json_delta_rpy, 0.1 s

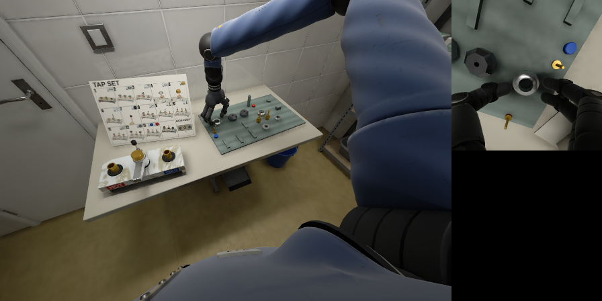R 806 -169 41, 0 0 -100, -49 87 0, 54, tips 0 -39 164, 15 38 165, -15 38 165. Base. Camera 131 -26 590, 62 -18 -77, -28 -96 0

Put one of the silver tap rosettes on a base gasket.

{"arm": {"position": {"x": 0.8, "y": -0.6, "z": -3.2}}}
